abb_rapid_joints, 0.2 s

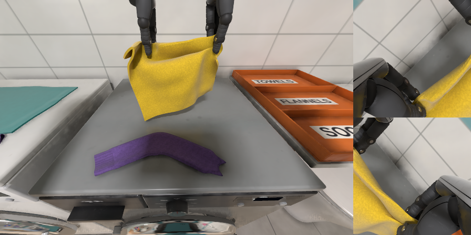R joints 141 22 -68 82 83 -102 48, 605 -88 211, 0 0 -100, 98 21 0, 4, tips 16 31 125, 21 51 126, 2 51 126. L joints 144 18 -73 79 81 -103 59, 610 66 205, 0 0 -100, -100 3 0, 2, tips 15 -34 125, 22 -50 126, 1 -51 126. Torso joints 55. Base. Head 0 40. Camera 282 0 259, 76 0 -64, 0 -100 0
T_ROB_R: MoveAbsJ [141.4,22.3,-67.6,82.0,82.9,-101.6,47.8], vmax, fine, tool0;
T_ROB_R: g_MoveTo 4.5;
T_ROB_R: Set_thumb [15.9,31.1,124.8];
T_ROB_R: Set_index [21.3,50.6,125.7];
T_ROB_R: Set_middle [1.6,50.5,126.2];
T_ROB_L: MoveAbsJ [144.0,17.5,-72.6,79.5,81.4,-102.8,58.7], vmax, fine, tool0;
T_ROB_L: g_MoveTo 1.6;
T_ROB_L: Set_thumb [14.9,-34.1,125.2];
T_ROB_L: Set_index [21.9,-50.2,125.6];
T_ROB_L: Set_middle [1.3,-51.4,125.7];
Set_torso [55.4];
Set_base [0.0,0.0,0.0];
Set_head [0.0,40.2];

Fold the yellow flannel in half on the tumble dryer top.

T_ROB_R: MoveAbsJ [142.1,21.7,-67.4,80.6,82.9,-102.1,47.2], vmax, fine, tool0;
T_ROB_R: g_MoveTo 0.0;
T_ROB_R: Set_thumb [19.1,69.1,107.8];
T_ROB_R: Set_index [18.4,25.5,113.0];
T_ROB_R: Set_middle [5.3,37.8,119.0];
T_ROB_L: MoveAbsJ [144.8,16.9,-72.3,77.8,81.4,-103.2,57.7], vmax, fine, tool0;
T_ROB_L: g_MoveTo 0.0;
T_ROB_L: Set_thumb [19.1,-72.3,107.0];
T_ROB_L: Set_index [17.5,-25.8,112.3];
T_ROB_L: Set_middle [4.7,-39.8,119.3];
Set_base [-0.1,0.1,0.0];
Set_head [0.1,40.1];
